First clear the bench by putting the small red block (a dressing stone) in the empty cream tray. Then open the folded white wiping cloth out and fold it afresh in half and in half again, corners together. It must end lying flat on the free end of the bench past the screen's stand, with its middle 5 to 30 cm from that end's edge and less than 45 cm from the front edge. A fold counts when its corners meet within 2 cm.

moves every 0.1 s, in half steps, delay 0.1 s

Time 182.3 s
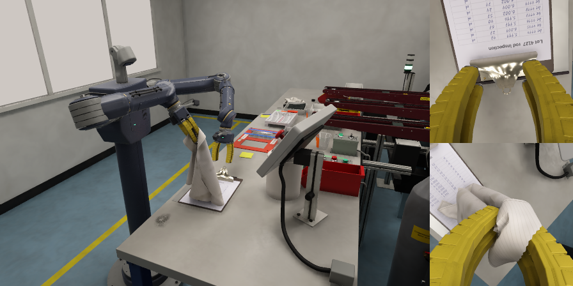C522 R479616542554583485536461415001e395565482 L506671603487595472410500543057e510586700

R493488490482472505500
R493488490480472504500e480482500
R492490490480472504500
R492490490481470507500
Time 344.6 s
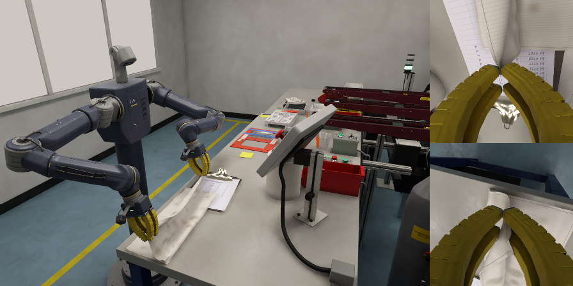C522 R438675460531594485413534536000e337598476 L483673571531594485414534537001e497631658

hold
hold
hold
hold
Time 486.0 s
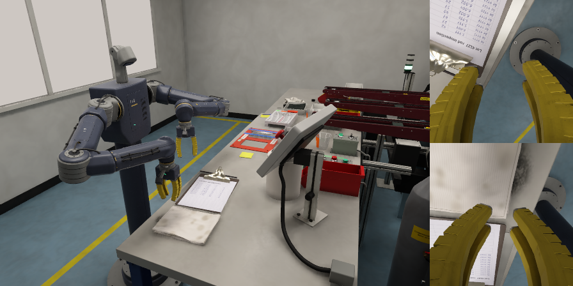C522 R446675526500600500406500534028e377609474 L461659598502599487401500484057e506618676

R465444456
R461446451499500502525
R460450449
R457454445499500502504
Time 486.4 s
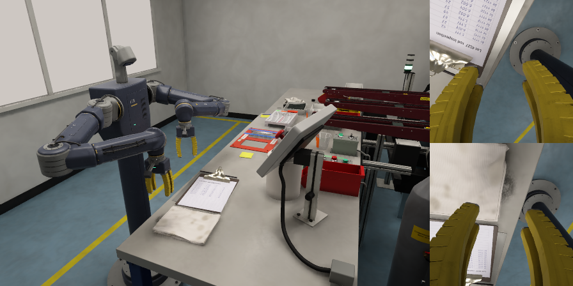C522 R438662516500600500406500533066e363602473 L461659598502599486401500484057e506618676

R455458440
R454462437500500500504
R452462436
R451462438500500500504
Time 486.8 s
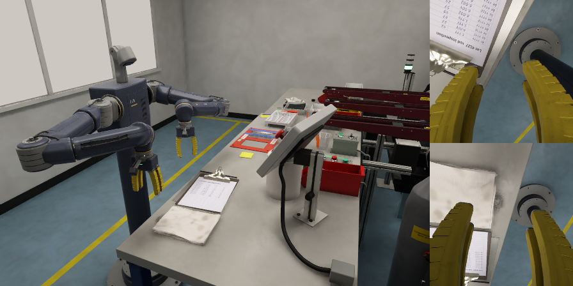C522 R428653504500600500406500533076e347597474 L461659598502599486401500484057e506618676

R452462436
R457464441
R473478463
R490494489
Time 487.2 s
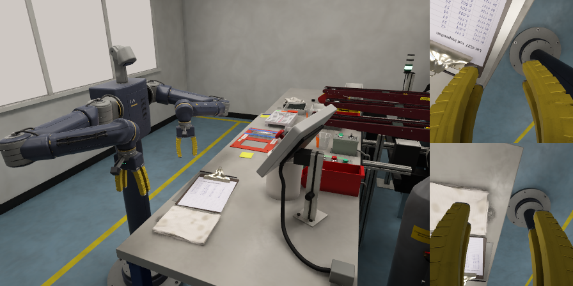C522 R418645490501600501406500533081e333594477 L461659598502599486401500484057e506618676

hold
hold
hold
hold
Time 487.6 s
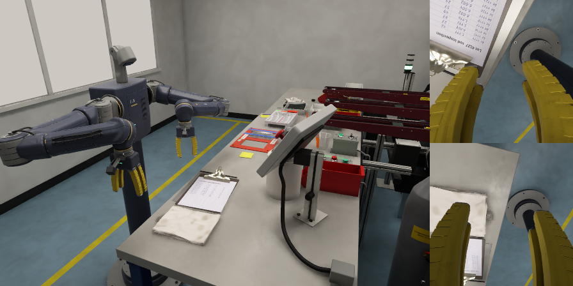C522 R417644489500600501406500533081e331594477 L461659598502599487401500484057e506618676

hold
hold
hold
hold
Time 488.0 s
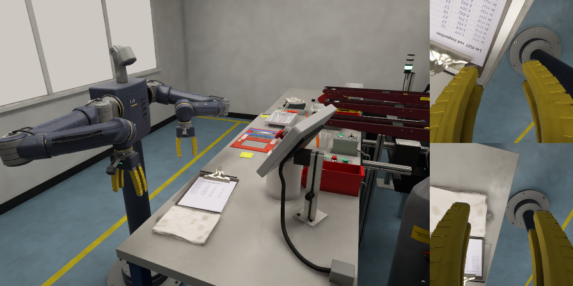C522 R417644489500600500406500533081e332594477 L461659598502599487401500484057e506618676

hold
hold
hold
hold
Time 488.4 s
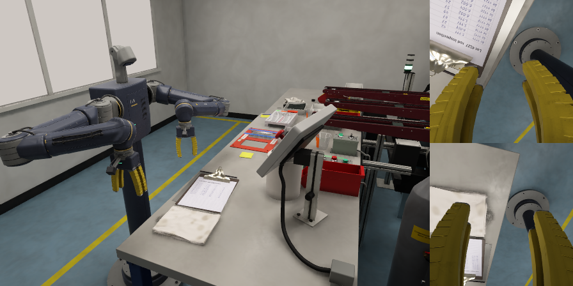C522 R417644489500600500406500533081e332594477 L461659598502599487401500484057e506618676

done
